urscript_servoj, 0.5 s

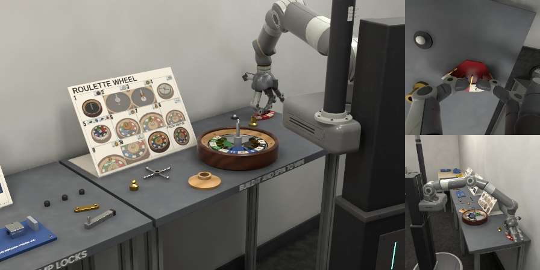R joints 3 73 -19 51 1 66 28, 780 -156 21, 2 -4 -100, 42 -90 5, 13, tips 0 -19 158, 30 125 157, 0 17 160, -30 125 157. Torso joints 872. Base. Camera -1041 952 701, 85 -39 -35, -41 -91 0
servoj([0.0521, 1.2779, -0.3353, 0.8983, 0.0211, 1.1555, 0.4802])
rq_move(234)
set_thumb([0.000, -0.019, 0.158])
set_index([0.030, 0.125, 0.157])
set_middle([0.000, 0.017, 0.160])
set_ring([-0.030, 0.125, 0.157])
set_torso([0.872])
set_base([0.000, 0.000, 0.0000])

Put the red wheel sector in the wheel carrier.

servoj([0.0530, 1.2830, -0.3336, 0.8978, 0.0243, 1.1476, 0.4827])
rq_move(250)
set_thumb([0.000, -0.015, 0.158])
set_middle([0.000, 0.012, 0.160])
set_base([0.000, 0.000, 0.0001])
